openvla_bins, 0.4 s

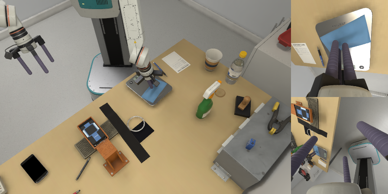R -476 -136 997, 31 76 57, -94 33 7, 116. L 43 -65 1149, 29 49 82, -70 69 -17, 14. Camera 980, -3 -55 -83

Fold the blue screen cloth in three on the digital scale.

127 128 128 128 128 128 255 121 125 135 128 138 79 26
